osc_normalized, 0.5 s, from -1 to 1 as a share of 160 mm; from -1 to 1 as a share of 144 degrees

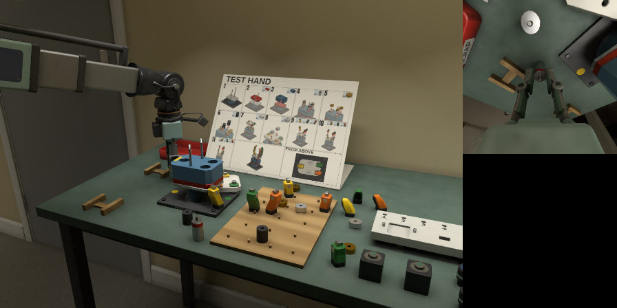R 643 -211 50, 0 1 -100, -68 -73 -1, 23. Base. Camera -176 -850 456, 82 45 -35, 47 -88 -2

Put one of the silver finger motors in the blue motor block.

[-0.087, -0.104, 0.597, 0.000, 0.000, 0.000, 1.00, 0.000, 0.000, 0.000]
